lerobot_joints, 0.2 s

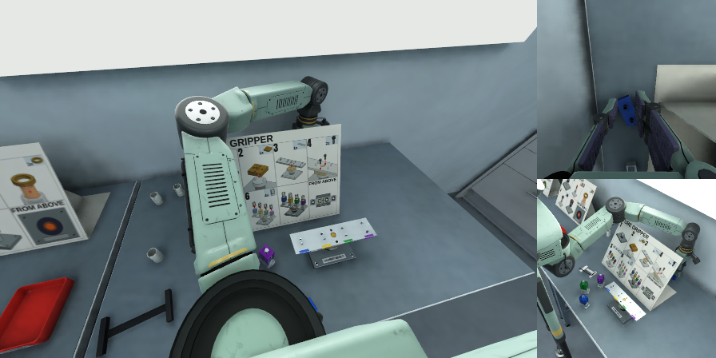R joints -13 109 100 80 70 84 26, 755 -264 77, 0 0 -100, -100 0 0, 28. Torso joints 619. Base. Head -12 48. Camera 233 -16 547, 65 -14 -74, -21 -98 0
{"j1.pos": -13.3, "j2.pos": 108.7, "j3.pos": 99.7, "j4.pos": 80.2, "j5.pos": 70.0, "j6.pos": 84.0, "j7.pos": 25.7, "grip.pos": 23, "t1.pos": 619.0, "forward.pos": 0.0, "left.pos": 0.0, "turn_left.pos": 0.0, "pan.pos": -12.1, "tilt.pos": 48.0}

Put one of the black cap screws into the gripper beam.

{"j1.pos": -15.2, "j2.pos": 108.7, "j3.pos": 99.6, "j4.pos": 81.5, "j5.pos": 70.1, "j6.pos": 83.9, "j7.pos": 26.3, "grip.pos": 23, "t1.pos": 619.0, "forward.pos": -0.2, "left.pos": 0.0, "turn_left.pos": 0.0, "pan.pos": -12.2, "tilt.pos": 47.9}
